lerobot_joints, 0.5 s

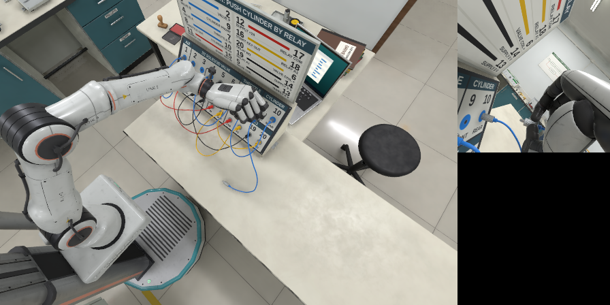R joints -3 29 92 -112 90 80, 707 -233 242, 1 -69 -72, 35 -68 65, 0, tips 25 52 155, 26 79 157, 9 64 89, -14 61 79, -31 60 72. Torso joints 474. Base. Camera 385 -414 892, 24 26 -93, 65 -76 -5
{"j1.pos": -2.8, "j2.pos": 29.2, "j3.pos": 92.4, "j4.pos": -112.5, "j5.pos": 90.3, "j6.pos": 79.5, "grip.pos": 0, "thumb_x.pos": 25.0, "thumb_y.pos": 52.0, "thumb_z.pos": 154.9, "index_x.pos": 26.0, "index_y.pos": 79.0, "index_z.pos": 156.8, "middle_x.pos": 9.4, "middle_y.pos": 64.4, "middle_z.pos": 89.1, "ring_x.pos": -14.1, "ring_y.pos": 60.9, "ring_z.pos": 79.3, "little_x.pos": -31.2, "little_y.pos": 59.8, "little_z.pos": 72.1, "t1.pos": 474.1, "forward.pos": 0.0, "left.pos": 0.0, "turn_left.pos": 0.0}

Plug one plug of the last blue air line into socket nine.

{"j1.pos": -4.7, "j2.pos": 36.0, "j3.pos": 89.9, "j4.pos": -114.9, "j5.pos": 87.3, "j6.pos": 83.1, "grip.pos": 0, "thumb_x.pos": 25.9, "thumb_y.pos": 62.2, "thumb_z.pos": 149.9, "index_x.pos": 27.9, "index_y.pos": 69.0, "index_z.pos": 150.9, "middle_x.pos": 9.4, "middle_y.pos": 64.4, "middle_z.pos": 89.2, "ring_x.pos": -14.4, "ring_y.pos": 60.8, "ring_z.pos": 79.7, "little_x.pos": -31.0, "little_y.pos": 59.7, "little_z.pos": 72.5, "t1.pos": 474.2, "forward.pos": 0.1, "left.pos": 0.1, "turn_left.pos": 0.0}
